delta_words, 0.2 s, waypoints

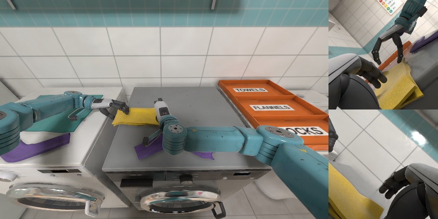R -26 348 385, -12 77 63, -15 -64 75, 57, tips 15 11 125, 21 83 125, 4 83 126. L -218 381 404, 61 79 0, -79 61 -1, 62, tips 15 -8 124, 21 -85 125, 4 -86 125. Base. Head 0 40. Camera 391, 0 65 76, 100 0 0

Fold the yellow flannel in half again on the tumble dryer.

R down 1 tipaway 0 open 3t501498500i500500500m500500500 L right 5 up 1 tipaway 0 open 1t500500500i500500500m500500500 B500500500 E501500
